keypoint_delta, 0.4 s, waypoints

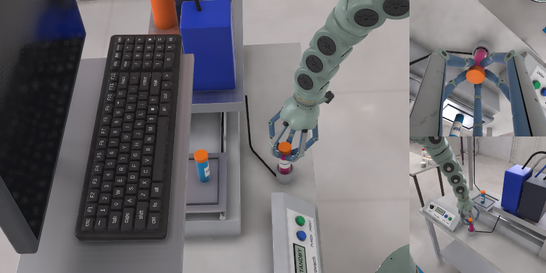R 94 1264 998, -22 98 3, -33 -5 -94, 23, tips 0 -19 191, 16 -5 190, 9 13 190, -11 15 189, -20 -6 190. Camera 1381, -7 76 64, 100 9 0

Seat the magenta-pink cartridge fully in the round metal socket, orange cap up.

R501510499496500486506501514t500521491i483505494m487476487r513485492l520504492
